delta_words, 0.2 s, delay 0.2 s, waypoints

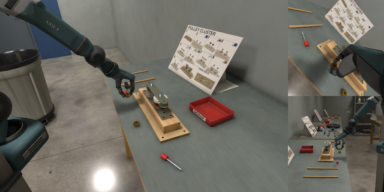R -104 421 735, -1 100 0, 87 1 49, 11, tips 15 29 124, 16 64 125, 6 45 63. Base. Camera 505, -3 51 86, 100 7 0

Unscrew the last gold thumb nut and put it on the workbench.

R left 6 down 52 near 1 tipaway 0 close 11t501508498i501493498m500500500 B500500501
